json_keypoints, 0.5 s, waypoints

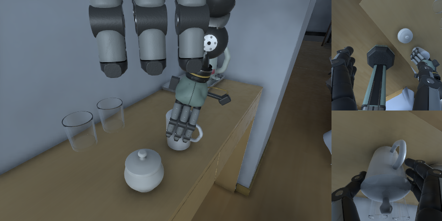R 471 -311 868, 24 -8 -97, 31 95 0, 79, tips 0 -49 145, 23 44 146, 0 48 147, -23 43 147. L 562 -78 1141, 0 0 -100, 0 -100 0, 126, tips 0 76 145, 23 -74 147, 0 -74 147, -23 -74 147. Camera 571 106 1162, -12 -86 -50, -99 15 -1
{"right": {"points": [443.1, -301.4, 984.7, 456.3, -358.0, 868.7, 486.6, -264.1, 868.3], "thumb": [0.0, -48.8, 144.8], "index": [23.0, 44.0, 146.5], "middle": [0.0, 47.6, 147.0], "ring": [-23.0, 42.7, 146.6]}, "left": {"points": [562.3, -78.0, 1261.0, 562.0, -150.8, 1140.9, 562.0, -4.7, 1141.2], "thumb": [0.0, 75.8, 144.9], "index": [23.0, -74.1, 146.5], "middle": [0.0, -74.1, 146.5], "ring": [-23.0, -74.1, 146.5]}}

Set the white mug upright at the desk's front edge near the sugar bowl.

{"right": {"points": [441.3, -301.9, 996.4, 452.8, -363.7, 880.4, 486.5, -259.4, 879.9], "thumb": [0.0, -56.1, 145.2], "index": [23.0, 55.0, 146.4], "middle": [0.0, 54.4, 146.9], "ring": [-23.0, 54.8, 146.4]}, "left": {"points": [562.2, -78.0, 1261.0, 562.0, -150.9, 1141.0, 562.0, -4.8, 1141.1]}}
